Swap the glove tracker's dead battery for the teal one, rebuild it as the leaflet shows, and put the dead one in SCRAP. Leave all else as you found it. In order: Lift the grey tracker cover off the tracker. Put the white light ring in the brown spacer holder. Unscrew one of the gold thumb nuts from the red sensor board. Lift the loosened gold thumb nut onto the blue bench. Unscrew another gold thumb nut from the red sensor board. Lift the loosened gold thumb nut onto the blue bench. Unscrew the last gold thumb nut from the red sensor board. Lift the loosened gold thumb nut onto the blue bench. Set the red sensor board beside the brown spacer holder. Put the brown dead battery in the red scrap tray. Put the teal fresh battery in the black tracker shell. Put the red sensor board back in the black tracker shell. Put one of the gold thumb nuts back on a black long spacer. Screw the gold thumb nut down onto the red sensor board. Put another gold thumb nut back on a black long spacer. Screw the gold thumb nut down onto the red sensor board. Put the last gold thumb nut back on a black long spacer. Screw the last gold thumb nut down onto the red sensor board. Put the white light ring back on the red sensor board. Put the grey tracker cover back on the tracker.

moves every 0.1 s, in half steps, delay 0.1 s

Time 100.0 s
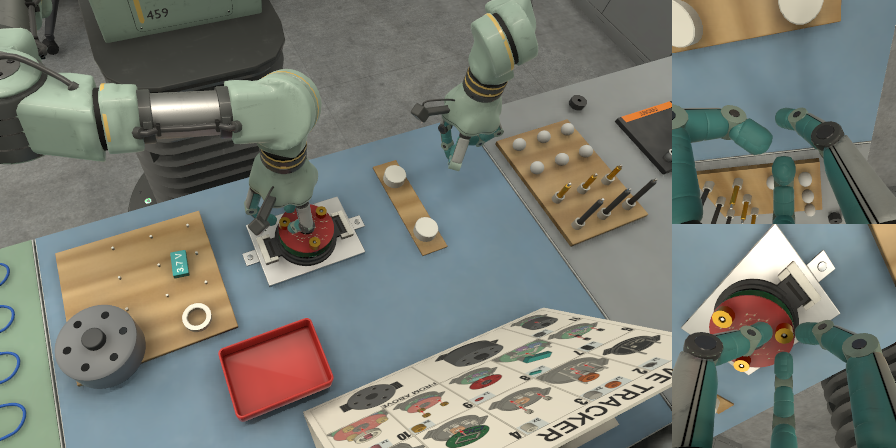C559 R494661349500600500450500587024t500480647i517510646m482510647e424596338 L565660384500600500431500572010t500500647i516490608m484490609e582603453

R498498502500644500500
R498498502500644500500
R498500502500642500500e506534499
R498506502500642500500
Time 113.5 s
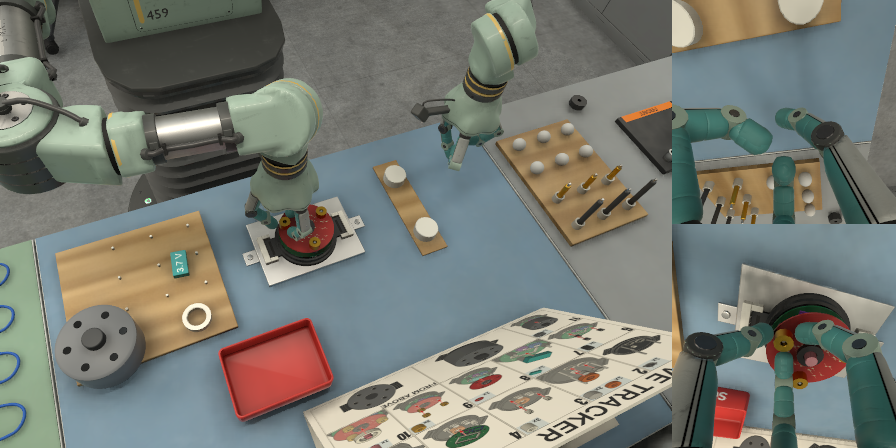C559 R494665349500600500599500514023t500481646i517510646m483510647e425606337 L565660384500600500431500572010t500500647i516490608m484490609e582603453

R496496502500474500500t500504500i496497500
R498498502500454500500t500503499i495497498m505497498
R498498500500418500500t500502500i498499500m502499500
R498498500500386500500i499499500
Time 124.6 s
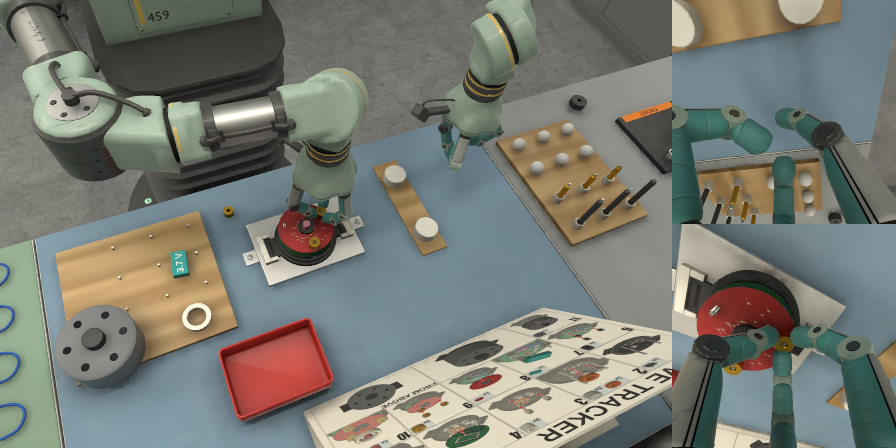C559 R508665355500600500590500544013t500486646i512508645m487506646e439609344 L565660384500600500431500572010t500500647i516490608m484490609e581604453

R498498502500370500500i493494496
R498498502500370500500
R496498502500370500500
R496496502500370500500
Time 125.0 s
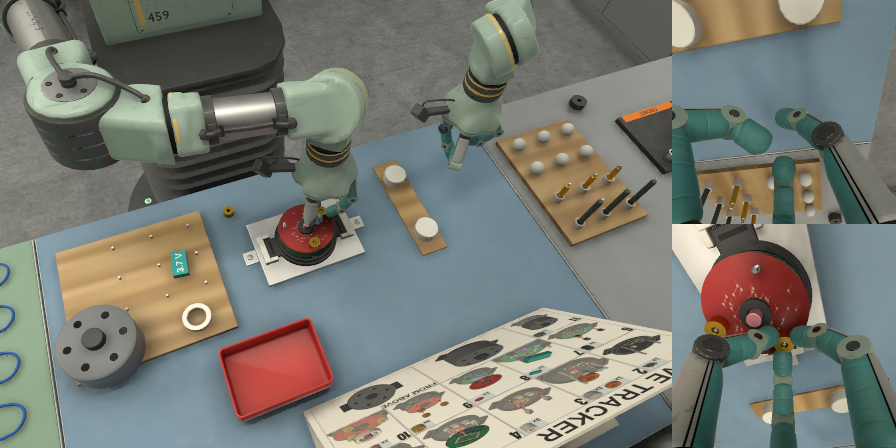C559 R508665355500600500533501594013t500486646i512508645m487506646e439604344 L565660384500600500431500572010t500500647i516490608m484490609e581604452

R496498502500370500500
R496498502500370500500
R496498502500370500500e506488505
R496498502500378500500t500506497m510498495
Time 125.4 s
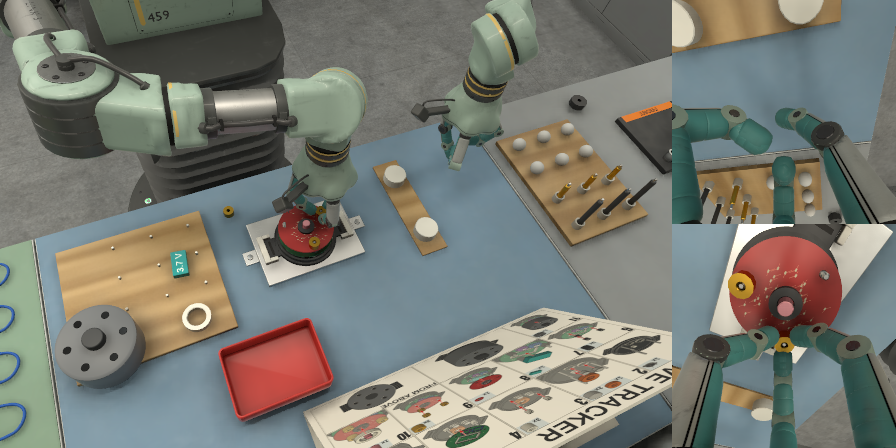C559 R508665355500600500457500590013t500486646i513508645m487506646e439600345 L565660384500600500431500572010t500500647i516490608m484490609e581604453

R496498502500414500500
R496498502500454500500
hold
hold
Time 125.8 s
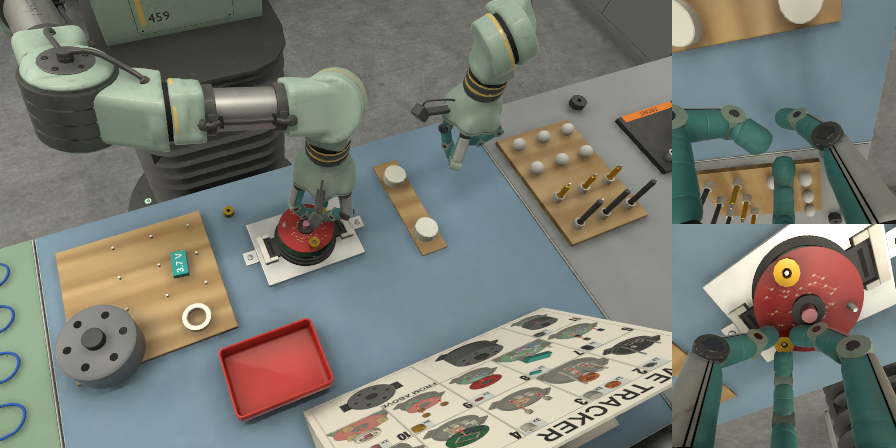C559 R508665355500600500420500560013t500486646i513507645m487507645e439598345 L565660384500600500431500572010t500500647i516490608m484490609e581604453

hold
R496492500500504500500t500505498i494496497m508498497
R496488500500508500500t500502499i498499499m503499499
R496480500500528500500t500499500i501500500m499500500
R498478500500552500500t500498500i502501500m498501500
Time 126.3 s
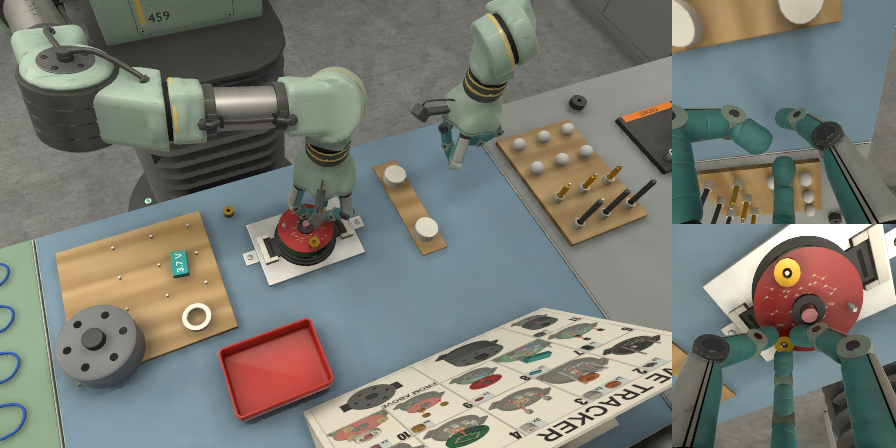C559 R508665355500600500421500562014t500486646i513507646m487507646e438597345 L565660384500600500431500572010t500500647i516490608m484490609e581604453

R498480502500588498500t500498500
R498486502500616498500t500497500i502501500
R498492502500636500500t500497500i502502500m498502500
R498494500500642500500i502502501m498502501e504526498
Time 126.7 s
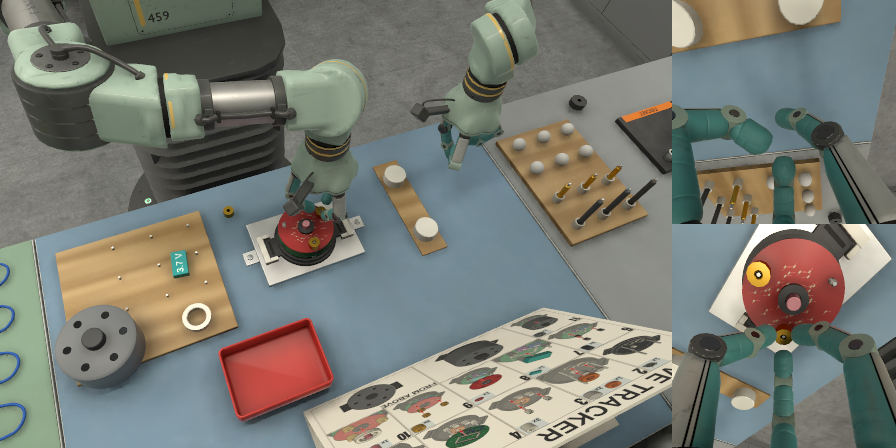C559 R508662355500600500455500589018t500483646i515508646m485508646e438597345 L565660384500600500431500572010t500500647i516490608m484490609e581604452

R498498502500646500500t500498501
R498500502500646500500
R498506502500646500500
R498510500500644500500
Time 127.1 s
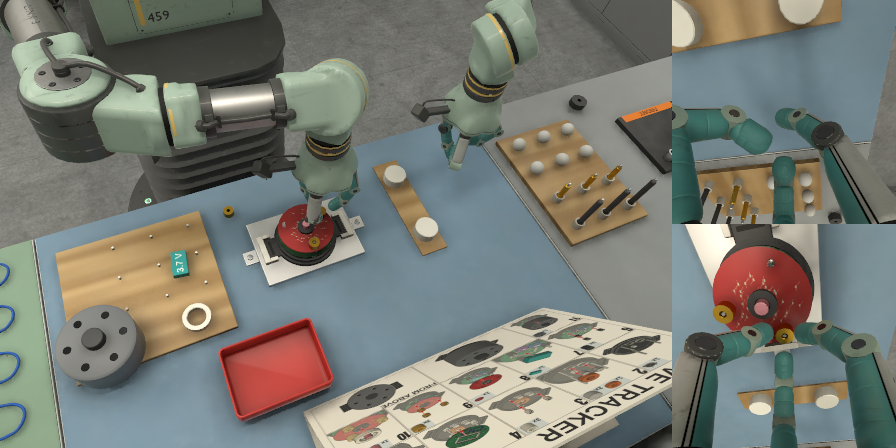C559 R508662355500600500549500587023t500480647i517510646m483510647e438603344 L565660384500600500431500572010t500500647i516490608m484490609e581604453

R498514502500644498500
R496514502500636500500
R496508502500596500500
R498504502500550500500
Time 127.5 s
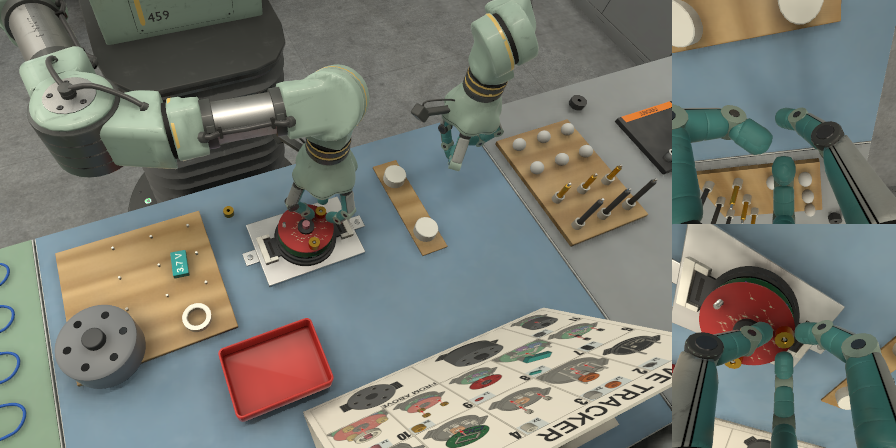C559 R508664355500600500598500521023t500480647i517510647m483510647e438609344 L565660384500600500431500572010t500500647i516490608m484490609e581604453

hold
R498498502
hold
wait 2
R496498500500496500500t500502499i499499499m501499499
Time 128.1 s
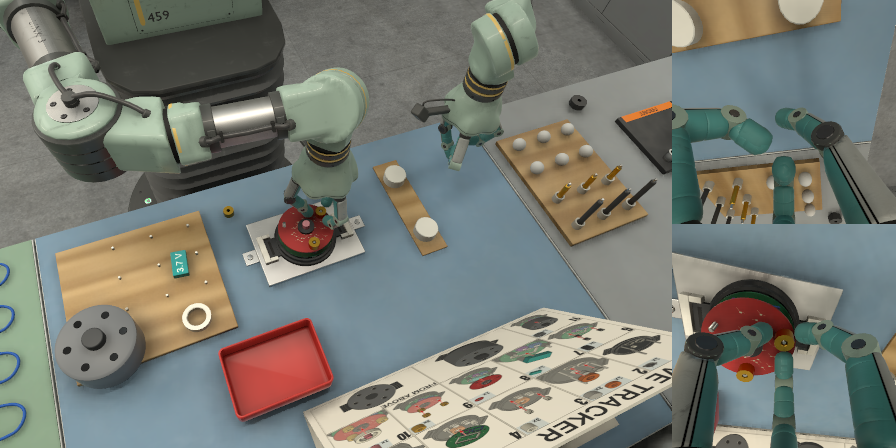C559 R508665355500600500600500508023t500480647i517510647m483510647e439609344 L565660384500600500431500572010t500500647i516490608m484490609e581604453

R498498500500490500500t500505498i495497498m505497498
R498496502500474500500t500504500i497498500m503498500
R498496502500454500500t500504501i497498501m503498501
R496496502498418500500t500499500i500499500m500501500e504488502
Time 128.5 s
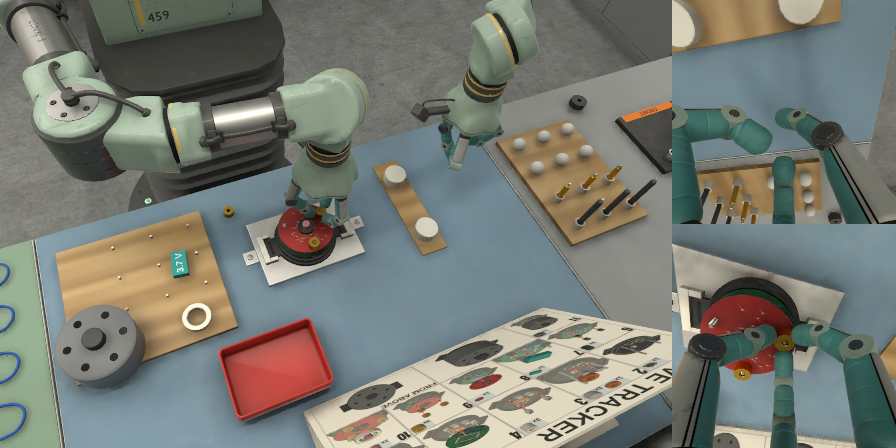C559 R508665355500600500598500518017t500484646i514508646m486508646e439609344 L565660384500600500431500572010t500500647i516490608m484490609e581604453

R496498500500386500500t500502498i496498497m504498497
R498498500500364500500i497498497m503499497
R498496500500356500500i496497498m504498498
R498496502500354500500t500502499i495496497m505498498
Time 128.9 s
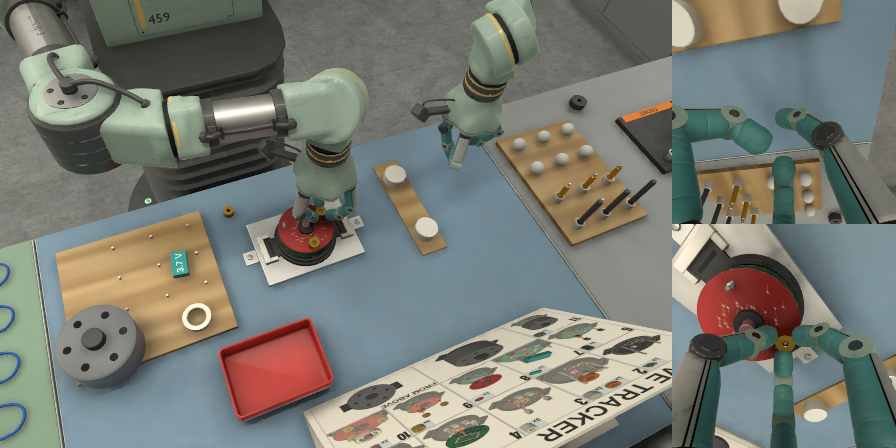C559 R508665355500600500557500582015t500485645i514509645m487507645e439604344 L565660384500600500431500572010t500500647i516490608m484490609e581604453

R496496502500354500500t500503499i494495497m506498498
R496496500500354500500t500504498i493495496m507498497
R496496500500352500500t500505498i493494496m508497496
R498496500500352500500
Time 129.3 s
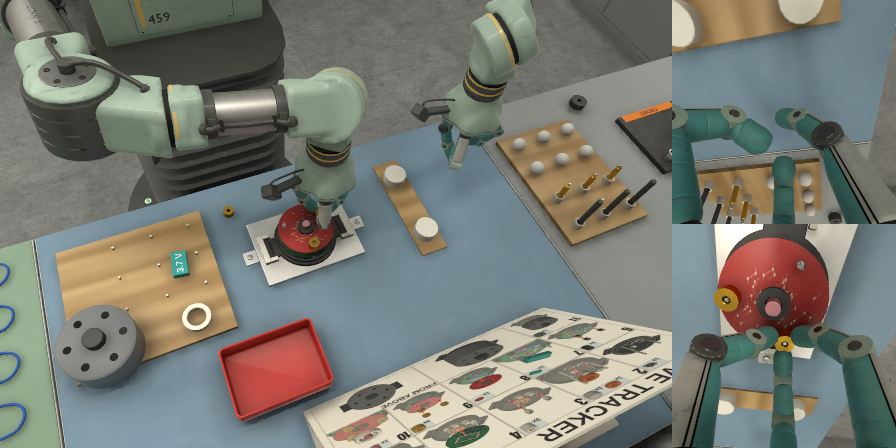C559 R508665355500600500472500596013t500486645i513508645m487506645e439600345 L565660384500600500431500572010t500500647i516490608m484490609e581604453

R498496500500354500500t500504498m509497496
R498498500500354500500m509498496
R498498500500354500500
R498496500500354500500
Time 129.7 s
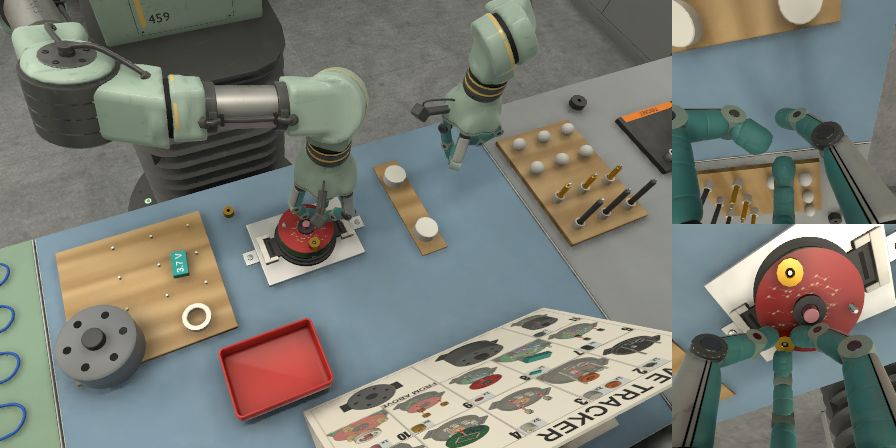C559 R508665355500600500408500540013t500486645i513508645m487506645e439596346 L565660384500600500431500572010t500500647i516490608m484490609e581604452

R498496500500354500500
R498498500500352500500e502494502
R498498500500352500500
R498498500500352500500m509498496
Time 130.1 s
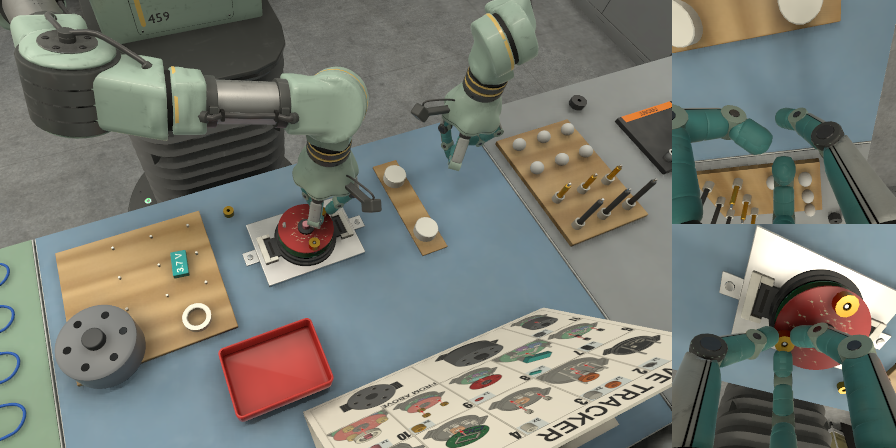C559 R508665355500600500411500454013t500486645i513508645m487506645e439593346 L565660384500600500431500572010t500500647i516490608m484490609e581604452

R498498500500354500500
R498498500500354498500
R498498502500354498500i494496496
R498496500500352500500
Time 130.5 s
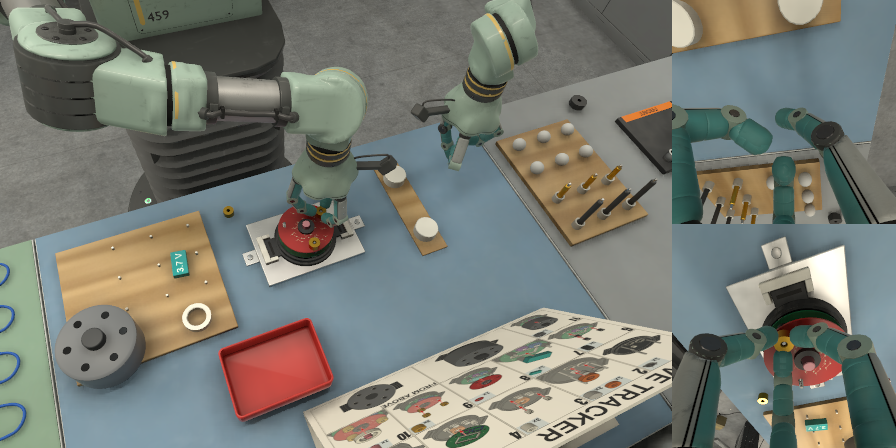C559 R508665355500600500479500402013t500485645i513507645m487506645e439591347 L565660384500600500431500572010t500500647i516490608m484490609e581604452

R498496500500352500500
R498496500500354500500
R498498502500362500500
R498498502500402500500
